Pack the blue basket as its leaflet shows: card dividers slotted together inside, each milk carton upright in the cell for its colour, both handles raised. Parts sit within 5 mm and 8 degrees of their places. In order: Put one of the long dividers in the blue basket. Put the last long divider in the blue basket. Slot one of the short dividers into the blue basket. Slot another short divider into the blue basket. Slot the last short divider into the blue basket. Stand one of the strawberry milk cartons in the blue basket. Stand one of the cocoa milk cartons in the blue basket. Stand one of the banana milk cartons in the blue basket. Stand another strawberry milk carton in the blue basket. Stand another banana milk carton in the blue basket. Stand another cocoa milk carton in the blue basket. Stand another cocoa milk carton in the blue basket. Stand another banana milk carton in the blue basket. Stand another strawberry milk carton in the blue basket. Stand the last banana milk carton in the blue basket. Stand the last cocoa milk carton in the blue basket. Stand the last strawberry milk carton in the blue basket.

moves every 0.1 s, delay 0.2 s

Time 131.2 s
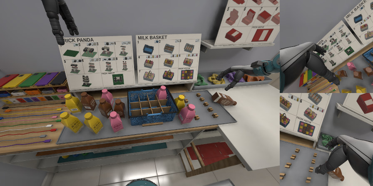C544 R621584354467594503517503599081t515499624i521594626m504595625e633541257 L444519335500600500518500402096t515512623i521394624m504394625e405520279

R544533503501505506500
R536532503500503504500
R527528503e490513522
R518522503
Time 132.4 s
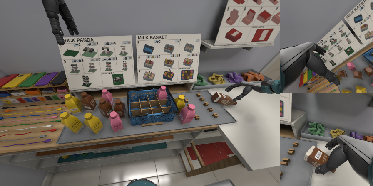C544 R649608357457590506524505597081t515499624i521594626m504595625e628551271 L444519335500600500518500402096t515512623i521394624m504394625e405520279

R501509500
R501511499
R501513499
R500514500
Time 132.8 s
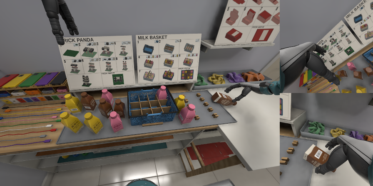C544 R649610357457590506524505597081t515499624i521594626m504595625e627552272 L444519335500600500518500402096t515512623i521394624m504394625e405520279

R500515501
R500514501
R500513501
R499511501
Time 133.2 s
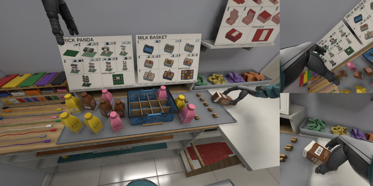C544 R649616357457590506524505597081t515499624i521594626m504595625e625555274 L444519335500600500518500402096t515512623i521394624m504394625e405520279

R500509500
R500506500
hold
hold
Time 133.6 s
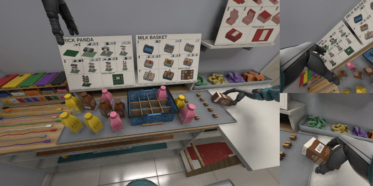C544 R649620357457590506524505597081t515499624i521594626m504595625e623558276 L444519335500600500518500402096t515512623i521394624m504394625e405520279

hold
Rt501506500i500496500m500494500
Rt501512500i500490500m500489500
Rt500512500i500490500m500488500
Rt500512500i500490500m500488500
Rt500511500i500490500m500488500
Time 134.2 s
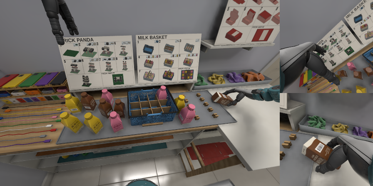C544 R649621357457590506524505597071t515504624i521590626m504590625e623558276 L444519335500600500518500402096t515512623i521394624m504394625e405520279

Rt500510500i500489500m500488500
Rt500505500i500489500m500501500
Rt500509499i500495499m500498499
Rt501522496i499489497m500494498
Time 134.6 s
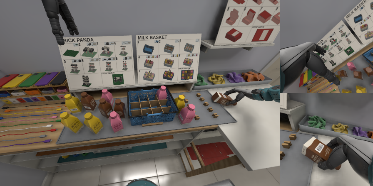C544 R649621357457590506524505597048t515515625i521578626m504577626e623558276 L444519335500600500518500402096t515512623i521394624m504394625e405520279

Rt502531492i499483495m501490497
Rt502529493i499482496
Rt503530492i500479496m501487497
hold
Ri499479496
hold
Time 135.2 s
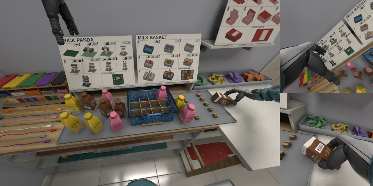C544 R649621357457590506524505597046t515517624i521578625m504577625e623558276 L444519335500600500518500402096t515512623i521394624m504394625e405520279

R499496500
R498490499
R497481498
R496473498
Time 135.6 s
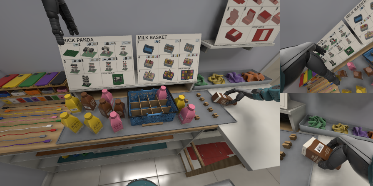C544 R648620357457590506524505597046t515516624i521577626m504577625e623558276 L444519335500600500518500402096t515512623i521394624m504394625e405520279

R494469498501500499500
R493470499501499496500
R493476498502498493500
R493486497502496489500
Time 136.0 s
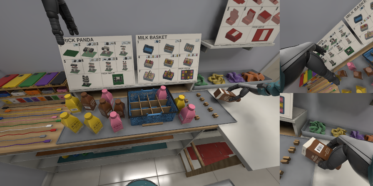C544 R647611356458590506524505597046t515516624i521577626m504577625e628551269 L444519335500600500518500402096t515512623i521394624m504394625e405520279

R493493496502495485500
R492496495503495484500
R492496495503494484500
R492496495502494485500
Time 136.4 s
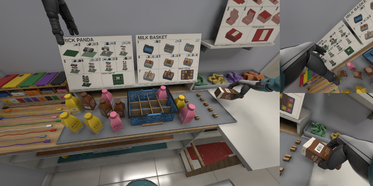C544 R644604355475597507519498598046t515516624i521577626m504577625e632545261 L444519335500600500518500402096t515512623i521394624m504394625e405520279

R492495496502495485500
R492496495503495484500
R491497495503494484500
R492498494502494484500
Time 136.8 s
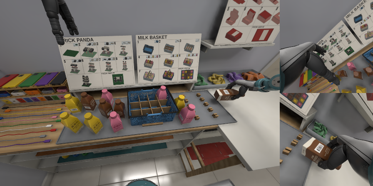C544 R642603353498600509510491599046t515516624i521577626m504577625e634542255 L444519335500600500518500402096t515512623i521394624m504394625e405520279

R492497495502495484500
R492497495503495484500
R493497495503495484500
R494497495502495484500
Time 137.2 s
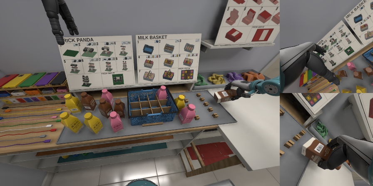C544 R639602351521597514499486599046t516516624i521577626m504577625e635539251 L444519335500600500518500402096t515512623i521394624m504394625e405520279

R493498495502495484500
R493498494502494484500
R493498494502494484500
R493498494503495484500
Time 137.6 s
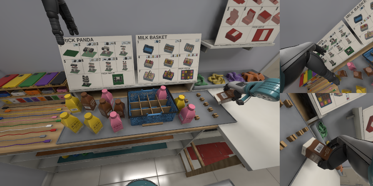C544 R637601349541589520488484598045t516516624i521577626m504577625e635538249 L444519335500600500518500402096t515512623i521394624m504394625e405520279

R493499494503495484500
R494498495502495484500
R494498495502495484500
R493499495503495484500
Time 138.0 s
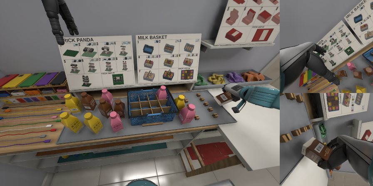C544 R635600347559576527476484596045t516516624i521577626m504576625e635537248 L444519335500600500518500402096t515512623i521394624m504394625e405520279

R493499495503494484500
R494499495502494484500
R495499495502495484500
R495500494502495484500t501531492i500480496m500489497
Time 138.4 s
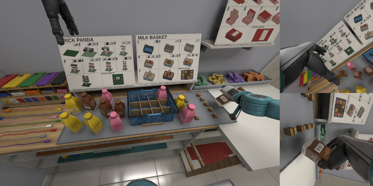C544 R633599345573559535466488593045t516516624i521577626m504576625e635538248 L444519335500600500518500402096t515512623i521394624m504394625e405520279

R494499494503495484500
R494499494503495483500
R494500495502495484500
R495503495502495484500
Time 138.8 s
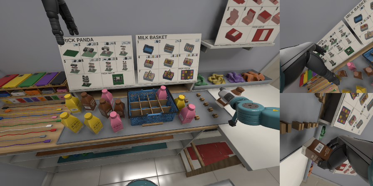C544 R631598343582539543456493590045t516516624i522577626m504577625e635539249 L444519335500600500518500402096t515512623i521394624m504394625e405520279

R496508497502496488500
R497515499501498494500
R498518500500500498500
R499517499
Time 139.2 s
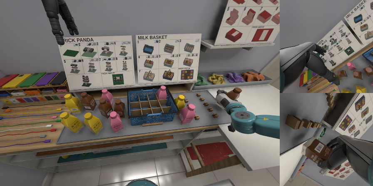C544 R629600342585521549450500587045t516516624i522577626m504577625e635542252 L444519335500600500518500402096t515512623i521394624m504394625e405520279

R500511499
hold
hold
R500500500
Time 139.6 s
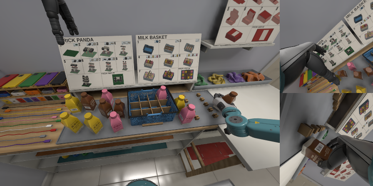C544 R629606342585520549450501587045t516516624i522577626m504577625e634545255 L444519335500600500518500402096t515512623i521394624m504394625e405520279

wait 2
R500501500
R501502499
R501502499499500500500
R500502499498500500500
R499503499t500531492
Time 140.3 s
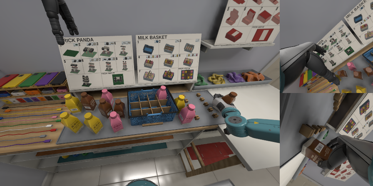C544 R629607342585521548450501587045t516516624i522577626m504577625e634546255 L444519335500600500518500402096t515512623i521394624m504394625e405520279

R499504499499500501500
R500503498498500501500
R500502499
R499501499
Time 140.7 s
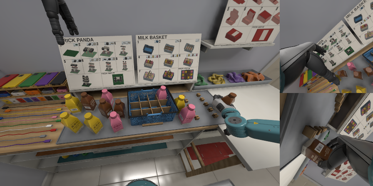C544 R629608341585522548450502587045t516516624i522577626m504577625e634546255 L444519335500600500518500402096t515512623i521394624m504394625e405520279

hold
hold
hold
R500501500t500516498i499490499m500494499
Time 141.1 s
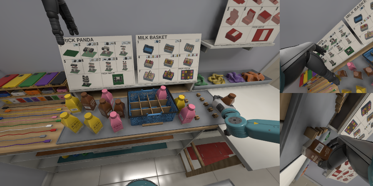C544 R629609341585523548450503587045t515516624i522577626m504577625e634546255 L444519335500600500518500402096t515512623i521394624m504394625e405520279

Rt501500500i500499500m500499500
Rt500499500i500501500m500501500
Rt500499500i500502500m500502500
Rt500499500i500502500m500502500
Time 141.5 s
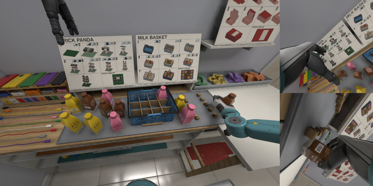C544 R629609341585523548450503587048t515514625i522578626m504577626e634546255 L444519335500600500518500402096t515512623i521394624m504394625e405520279

Rt500498500i500502500m500503500
Rt500492500i500507500m500508500
Rt500488500i500512500m500512500
Rt500488500i499512500m500512500
hold
Rt500497500
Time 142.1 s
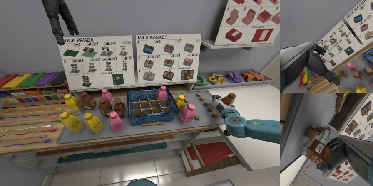C544 R629609341585523548450503587064t515507625i522586626m504586626e634546255 L444519335500600500518500402096t515512623i521394624m504394625e405520279

hold
hold
hold
R501496500498500502500
R501492501497500505500
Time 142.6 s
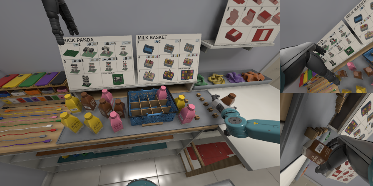C544 R629609341585523548450503587079t515499625i521593626m504594626e634546255 L444519335500600500518500402096t515512623i521394624m504394625e405520279

R501488501495501509500
R501485500494501512500
R502482501493501515500
R502480501492501516500e503484479
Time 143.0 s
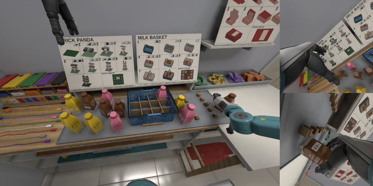C544 R629606341583534545451504587079t515499625i521593626m504594626e634543253 L444519335500600500518500402096t515512623i521394624m504394625e405520279

R501479501492501516500
R501480501492501517500
R502485501491501517500
R502488501492501517500
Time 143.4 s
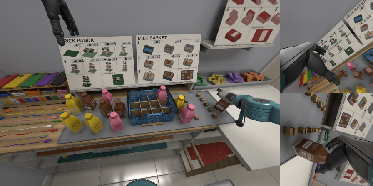C544 R629599341573556539451502587079t515499625i521593626m504594626e635536245 L444520335500600500518500402096t515512623i521394624m504394625e405520280

R502493500492501516500
R503495500492501516500
R503496501492501517500
R502496501491502517500
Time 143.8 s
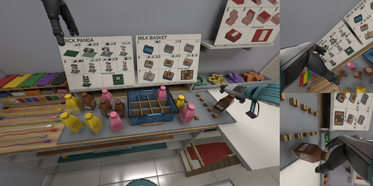C544 R630595341557576530452501588079t515499625i521593626m504594626e635532242 L444520335500600500518500402096t515512623i521394624m504394625e405520280

R501496501491502517500
R501497502492501516500
R501498501496500510500
R500499500499500504500
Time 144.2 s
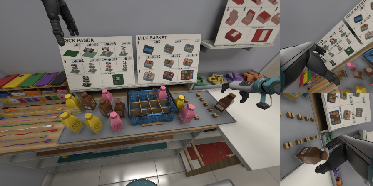C544 R630594341538591519454501589079t515499625i521593626m504594626e635529243 L444520335500600500518500402096t515512623i521394624m504394625e405520279

hold
hold
R501499501496501507500t500501500m500498500
R502498501493501513500t500507500i500494500m500492500
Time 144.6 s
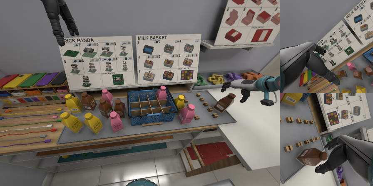C544 R630594341532593517454500589079t515499625i521593626m504594626e635530244 L444520335500600500518500402096t515512623i521394624m504394625e405520280

R502498502492501516500t500510500i500490500m500488500
R502497502492501516500t500510500m500488500
R501497502493501515500t500510500i500491500m500495500
R501499501494500512500t500508500i500497500m500495500
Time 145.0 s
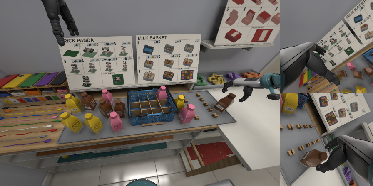C544 R630593342515599507455500589063t515507625i521586626m504585626e635532246 L444520335500600500518500402096t515512623i521394624m504394625e405520279

R502503500496500507500t500502500i500497500
R501507500t500502500i500497500
R500506499i500497499m500499499
Rt500508499i500494499m500497499
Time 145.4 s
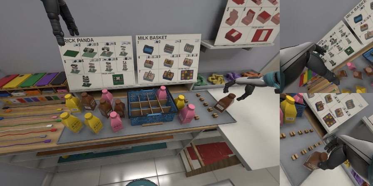C544 R630593342500600500456500590050t515514625i521581626m504578626e635536251 L444520335500600500518500402096t515512623i521394624m504394625e405520279

R501500500t500500499i500499500m500499500
Rt500500499m500501500
Rt500501500i500498500m500498500
Rt500509500i500491500m500492500
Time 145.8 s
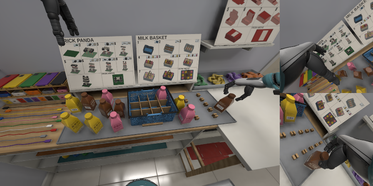C544 R630595341500600500456500590044t515518624i521577625m504577625e635537251 L444520335500600500518500402096t515512623i521394624m504394625e405520279

Rt500511501i500488500m500488501
Rt500503500i500498500m500499500
Rt501512498i500492498m500496499
Rt500501499i500497499m500498499
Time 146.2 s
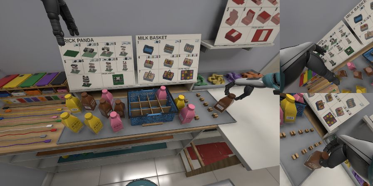C544 R630594341500600500456500590028t515525624i521568626m504568626e635537251 L444520335500600500518500402096t515512623i521394624m504394625e405520279

Rt500509498i500492499m500494499
Rt501516496i500487497m500493499
R501500500t502522494i500485496m500493498
Rt502520494i499487496
Rt501517495i499488497
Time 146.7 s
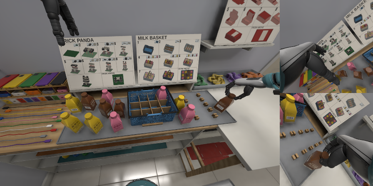C544 R630595341500600500456500590024t515527624i521566625m504566625e635537251 L444520335500600500518500402096t515512623i521394624m504394625e405520279

Rt501514496i499490497m500495498
Rt501511497i499491498m500496499
Rt501510498i499492498m500497499
Rt501509498i500493498
Rt501508498i500494498
Rt500505499i500496499m500499500
R500500500t500504499
R500497500t500505499
R500494500m500498499
R500492500
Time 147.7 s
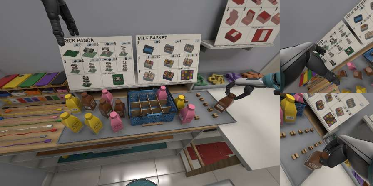C544 R630594341500600500456500590024t515526624i521566625m504566625e635537251 L444520335500600500518500402096t515512623i521394624m504394625e405520279

R500492500
R500495500t501507499
R500497500t501508498i499495498
hold
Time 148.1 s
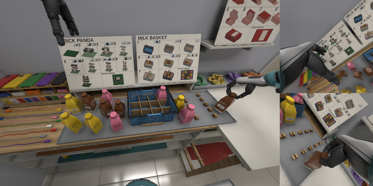C544 R630592341500600500456500590025t515526624i521566625m504566625e635536251 L444520335500600500518500402096t515512623i521394624m504394625e405520279

R500498500i500494499m500497499
R500497500t501509498i500493499
R500491500t501511498i500492499m501496499
R499483499
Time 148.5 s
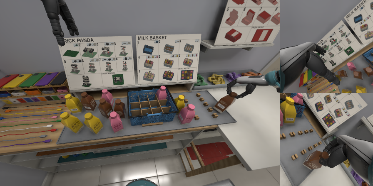C544 R630592341500600500456500590024t515527624i521566625m504566625e635536251 L444520335500600500518500402096t515512623i521394624m504394625e405520279

R499472499t500509498i499493498
R499464499t500507498i499494498m500497499
R500458500t500505499i499496499m500498499
R500454501t501504499i500497499
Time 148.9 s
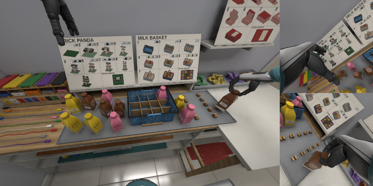C544 R630585341500600500456500590024t515527624i521566626m505566625e635535250 L444520335500600500518500402096t515512623i521394624m504394625e405520279

R499453500
R497454500
R492459501500501500500t500506499
R484468503t500508499i500496499
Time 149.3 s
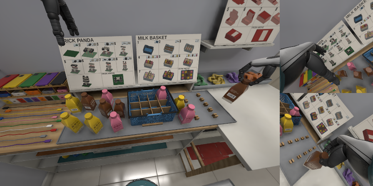C544 R630566341500600500456500590025t515525624i521565626m504565625e634536253 L444520335500600500518500402096t515512623i521394624m504394625e405520279

R471482504500503500500
R459493504500504500500i499495499
R453499504500504500500t501506499i499496499
R453500505500504500500t501505499
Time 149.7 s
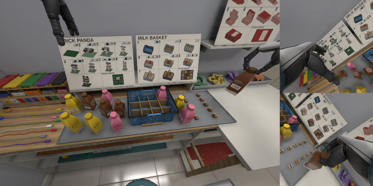C544 R623553342500600500458500591024t515526625i521566626m504566625e633539259 L444520335500600500518500402096t515512623i521394624m504394625e405520279

R454500505500505500500t501504499i500497499
R454500504500505500500t500503499m500499500
R453500505500504501500e490507524
R452500507500504501500e487507527
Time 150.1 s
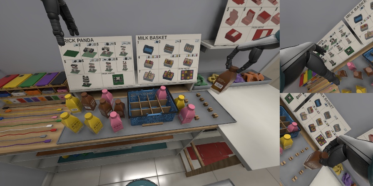C544 R603553344501600500464500593025t515526625i521566626m504566625e631542264 L444520335500600500518500402096t515512623i521394624m504394625e405520279

R453499507500504500500t500506498m500498499
R454498505500504500500t501507498i500497499
R455501505500505500500t500504499i500498499m500498499
R455502505500505500500t500504500i500497500
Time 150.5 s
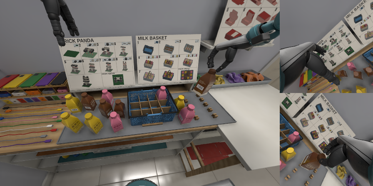C544 R583554347501600500470500595021t515528624i521564625m504565625e626545275 L444520335500600500518500402096t515512623i521394624m504394625e405521279

R455502506500504500500t499496502i500503501m500501501
R455501506500504500500t500500501i500500501m500500501
R455502505500505500500t500496501i500503501m500502501
R454501503500505500500i500502500e470497527
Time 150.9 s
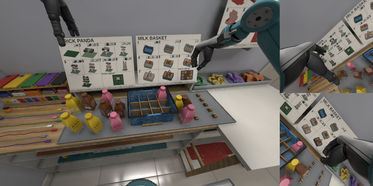C544 R564554349501600500477500597016t516532623i521562625m504564625e616548289 L444520335500600500518500402096t515512623i521394624m504394625e405521280

R453500503500504500500t500498500e470491524
R453500504500504500500e469487522
R454499506500505500500e469484519
R457501506500505500500e469484517
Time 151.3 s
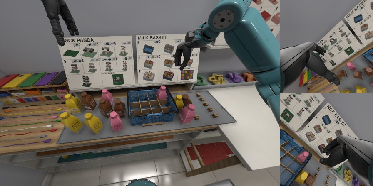C544 R545554351501600500484501599021t515528624i521565625m504565626e603546300 L444520335500600500518500402096t515512623i521394624m504394625e405520279

R459503505501504500500e468490515
R462508503501503500500e470498512
R475515501
R489522500500501501500
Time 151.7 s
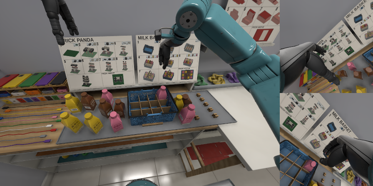C544 R526554353501600500491501600022t515528624i521565625m504566626e589540308 L444520335500600500518500402096t515512623i521394624m504394625e405520279

R498522500
R501517500500500500500
R500512500
R500509500
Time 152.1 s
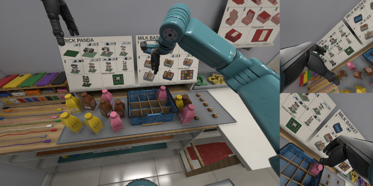C544 R519562354501600500493500600022t515528624i521565625m504566626e585543309 L444520335500600500518500402096t515512623i521394624m504394625e405520279

R501510500
R502512500
R501515500
R500516501
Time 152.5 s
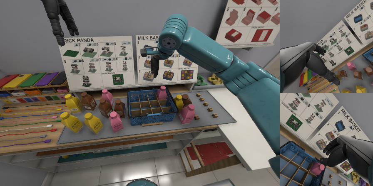C544 R520567354501600500492500600022t515528624i521565625m504566626e586546309 L444520335500600500518500402096t515512623i521394624m504394625e405520279

R500515501
R500512500
R500509499
R500506500
